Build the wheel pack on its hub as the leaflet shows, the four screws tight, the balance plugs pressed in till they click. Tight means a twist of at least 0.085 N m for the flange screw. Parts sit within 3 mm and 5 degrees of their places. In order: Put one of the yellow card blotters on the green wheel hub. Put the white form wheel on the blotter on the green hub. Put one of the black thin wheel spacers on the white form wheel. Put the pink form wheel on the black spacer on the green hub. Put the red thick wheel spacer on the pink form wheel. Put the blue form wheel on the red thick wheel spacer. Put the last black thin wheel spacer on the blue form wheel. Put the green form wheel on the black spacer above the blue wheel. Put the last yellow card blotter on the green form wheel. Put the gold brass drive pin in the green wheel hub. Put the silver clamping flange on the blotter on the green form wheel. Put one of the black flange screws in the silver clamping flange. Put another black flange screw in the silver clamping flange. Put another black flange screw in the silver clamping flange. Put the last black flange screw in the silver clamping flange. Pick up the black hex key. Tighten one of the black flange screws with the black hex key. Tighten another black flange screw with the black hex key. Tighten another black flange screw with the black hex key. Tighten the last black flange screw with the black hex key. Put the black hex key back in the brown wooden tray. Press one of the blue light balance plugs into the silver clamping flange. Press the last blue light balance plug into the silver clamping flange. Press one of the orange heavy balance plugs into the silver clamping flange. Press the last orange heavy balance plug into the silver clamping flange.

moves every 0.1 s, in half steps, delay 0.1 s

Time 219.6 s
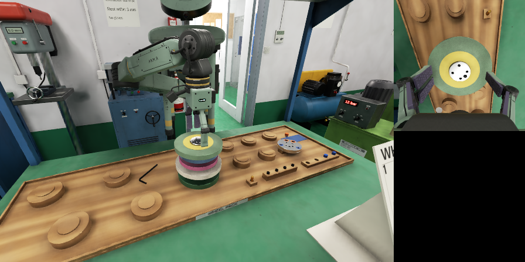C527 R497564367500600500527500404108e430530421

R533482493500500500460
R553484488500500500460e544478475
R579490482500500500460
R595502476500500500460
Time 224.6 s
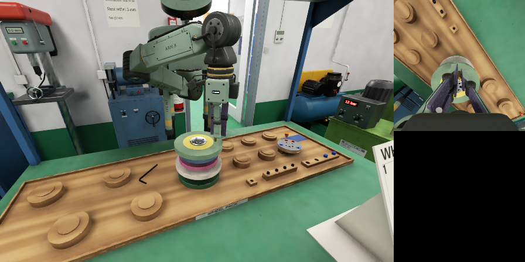C527 R508556360501600499464499407007e442521416

R456504507501526502500
R479508503501512502500
R494508502
R498506501
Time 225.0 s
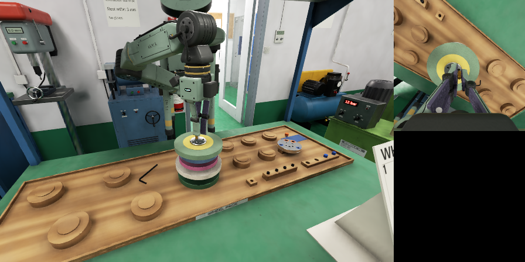C527 R497556362501600500444500417007e435520422

R500504500
hold
hold
hold
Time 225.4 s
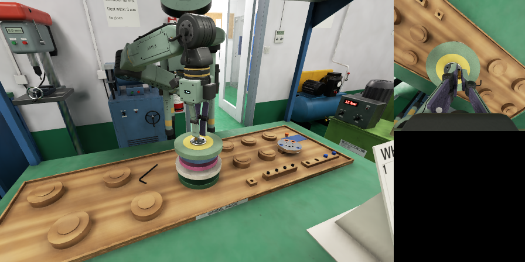C527 R497557362500600500444501417007e434521422

hold
R500504500498502501500
R501508502
R501512502
R501512502
R500512500
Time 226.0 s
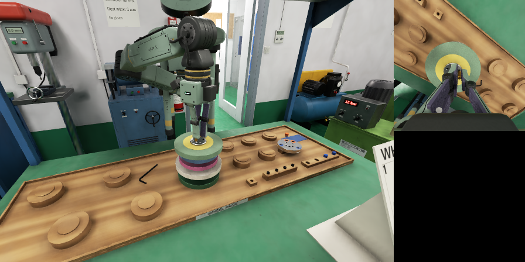C527 R497559362500600500443500418007e434521422

R500512500
R500512500
R502514499
R500512500
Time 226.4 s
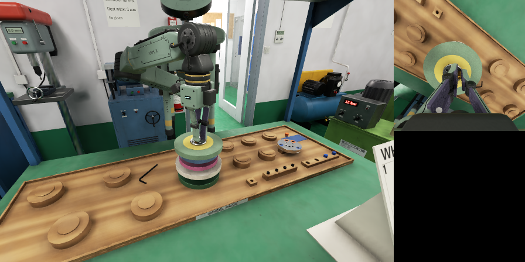C527 R497561362500600500443500418007e433522422

R500508500
hold
hold
R501502502500500500515
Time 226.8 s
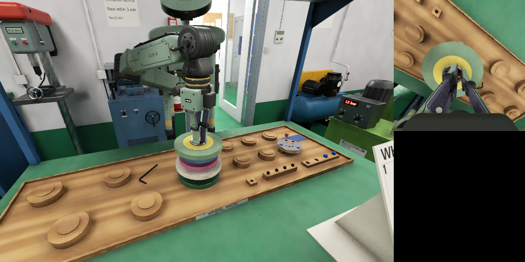C527 R497563362500600500443500418007e433523422

R501502502500500500513
hold
hold
R499498498
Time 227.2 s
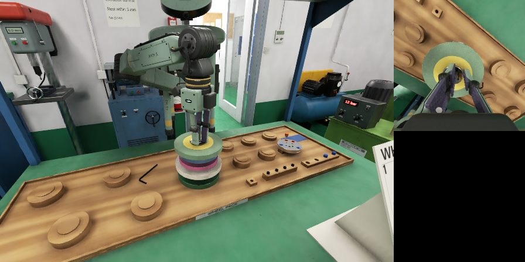C527 R497563362500600500443500418020e433523422

R500494500
R501488502e504488505
R510478505e508482503
R522468507500500500540
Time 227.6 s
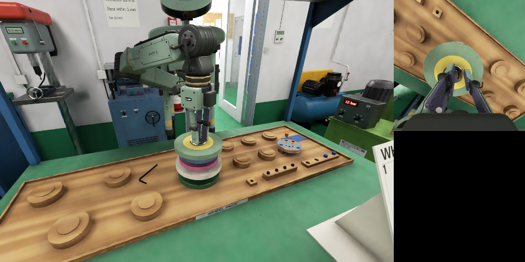C527 R497562363500600500443500418020e433522422

R548476519500500500540
R571494531500500500540e529488485
R589512539500500500540e536490480
R599526544500500500540e542494475
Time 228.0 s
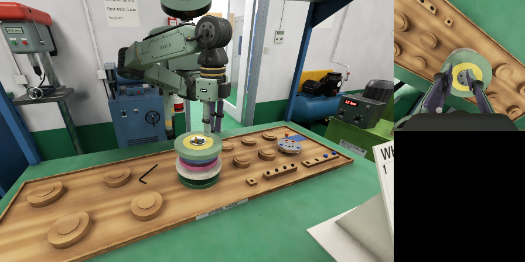C527 R509558367500600500443500418034e438519420

R603534546500500497540e547516462
R603536546502500499540e551530456
R606538546502500499540e561522458
R606540546500500500539e568510465
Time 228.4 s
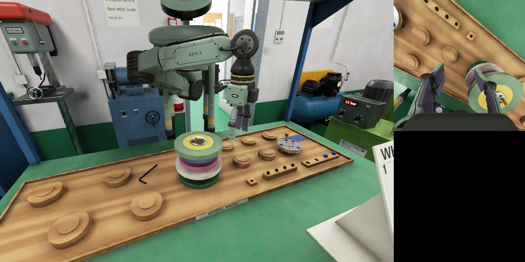C527 R531565377500600500443500418070e448521412

R607540548e573506469
R604536547e577504473
R604536547e582522469
R606536546e588538467
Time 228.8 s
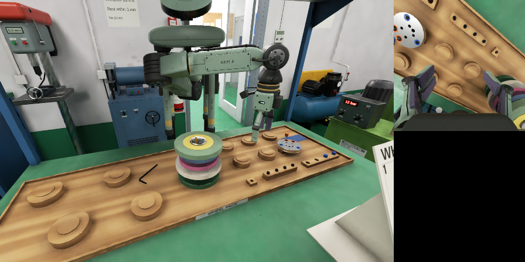C527 R554573387499600500443499418104e464522405

R609538546e594532474
R610538545e596520486
R602534544e593514494
R592530539e584512499
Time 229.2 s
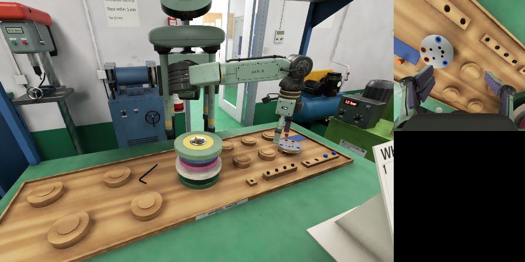C527 R577581397499600500443500418104e485528400

R571522531e565510502
R550516521e542508503
R523508509
R507502502
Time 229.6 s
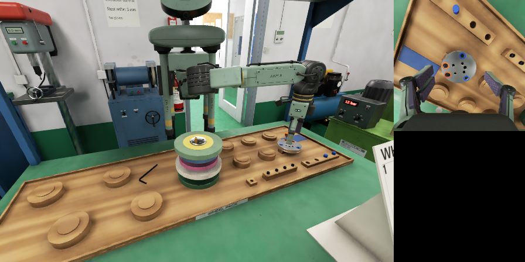C527 R591586403499600500443500418104e500530400

hold
hold
R497514500
R496528501500498497500
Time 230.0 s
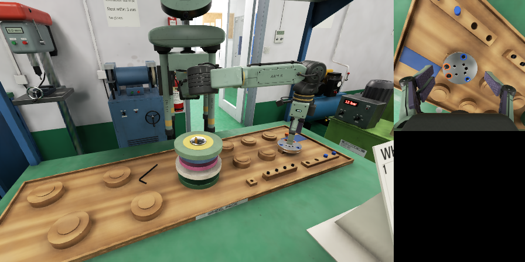C527 R591586403500600500443500418104e501531400

R496538498
R496538498
R497530500
R500518500500500500475
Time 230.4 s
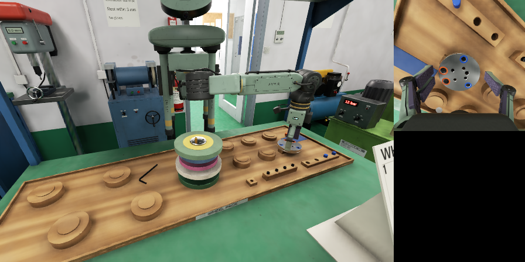C527 R590594403501600500444501417104e499535399

R500508500
hold
hold
R498500501
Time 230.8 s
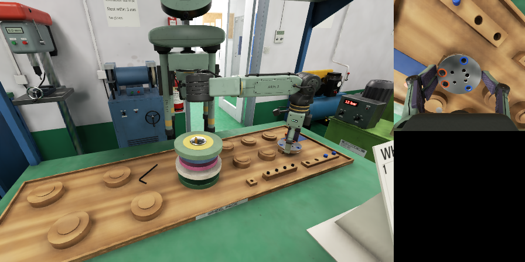C527 R590595403501600500444501417090e499536398

hold
hold
hold
hold
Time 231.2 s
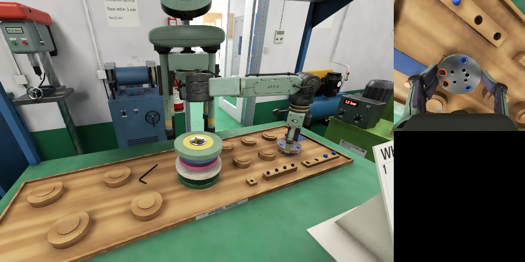C527 R590595403501600500444501417089e499536398

hold
R500496500
R497488500e498486504
R489474496
R477460491
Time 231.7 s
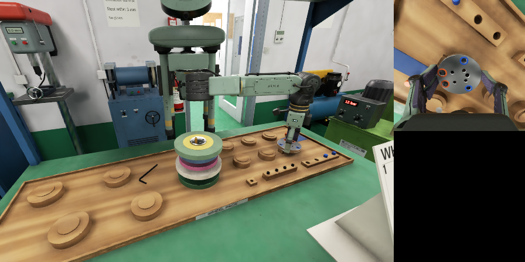C527 R589595403501600500444501417089e499535399

R453450482
R428448472500502500500
R408450463e412476505
R398452458e404476511
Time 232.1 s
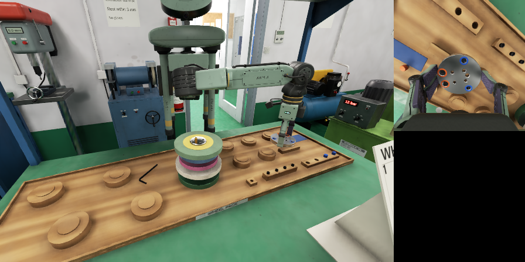C527 R577585398501600500443501418089e489531399

R398452458e407482514
R399452460e411486519
R397450460e410486525
R394452460e416490528
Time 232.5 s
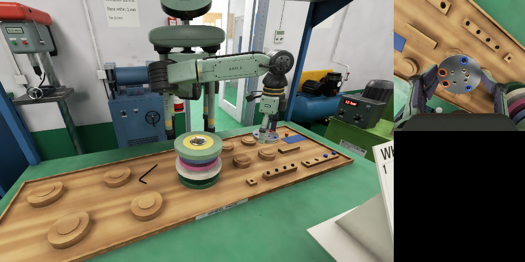C527 R556576390501600500443501418089e469528402

R394450460e420492530
R395450458e425492533
R392452458e429494535
R397456460500502503500e438494535
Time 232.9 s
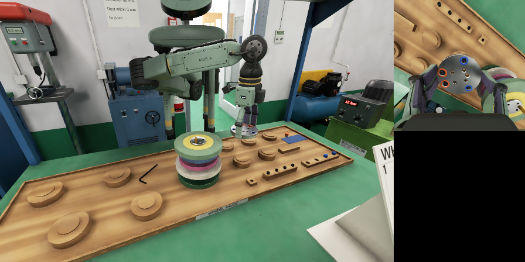C527 R533566381501600500443501418089e452526408

R413462467e451496529
R430466471e464498523
R455480481e478500514
R475492490e487500509
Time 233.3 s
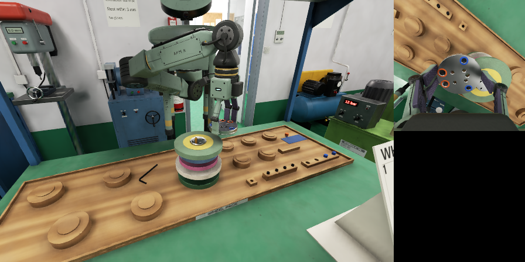C527 R516559374501600500442500418089e441526415

R492498497e495500504
R499498498500500500500e498500501
Re498498501
hold
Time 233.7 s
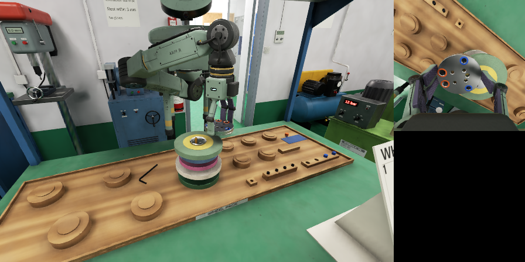C527 R514559374500600500442500418089e439526416

hold
R489496496
R477496491
R459498483
R446498478
